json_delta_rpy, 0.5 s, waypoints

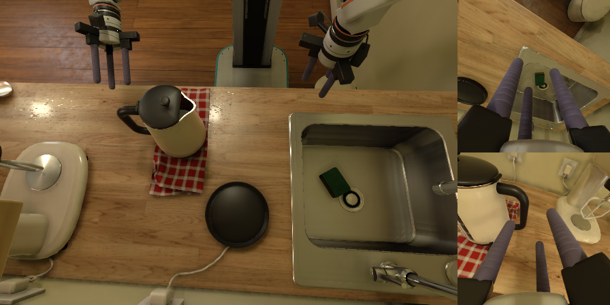R 623 -396 1085, 94 9 -34, 34 -47 82, 64. L 608 147 1081, 0 0 -100, -64 77 0, 55. Camera 963 -43 1601, -29 -6 -96, -5 100 -5

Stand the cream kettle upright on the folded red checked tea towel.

{"done": true}
